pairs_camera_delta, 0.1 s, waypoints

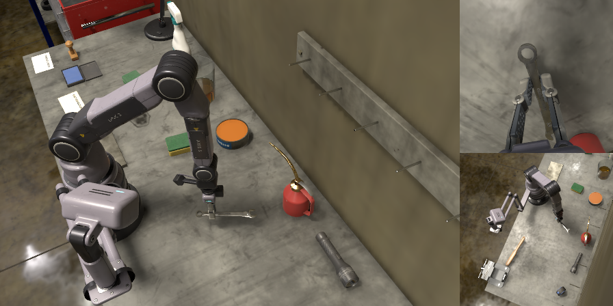R -49 164 1281, 6 66 75, 4 -75 66, 12. Camera 1129, -7 -66 -75

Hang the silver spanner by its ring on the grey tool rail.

position x=+10 y=-55 z=-50 rotation rx=+3.2 ry=+7.4 rz=+6.2 grip=-12
